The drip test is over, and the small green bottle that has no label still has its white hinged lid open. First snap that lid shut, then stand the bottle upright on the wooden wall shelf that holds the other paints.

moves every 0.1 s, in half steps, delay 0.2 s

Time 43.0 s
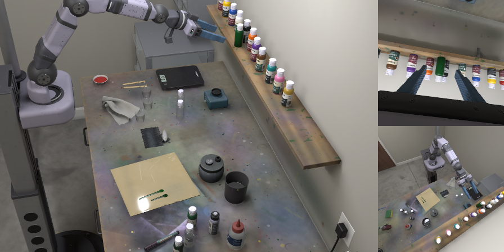C540 R531739687583545532464500593080e403686638

hold
hold
hold
hold
hold
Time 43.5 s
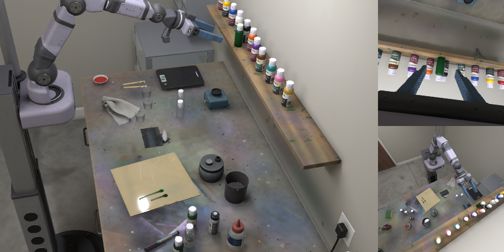C540 R530739687583545532464500593080e403686638

hold
hold
hold
hold
hold
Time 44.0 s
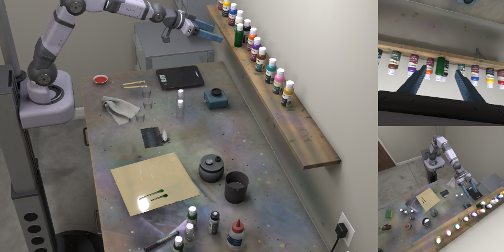C540 R530739687583545532464500593080e403686638

hold
hold
hold
hold
hold
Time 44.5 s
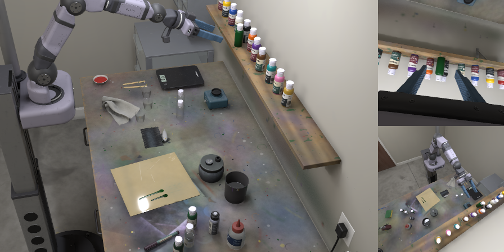C540 R530739687583545532464500593080e403686638

done
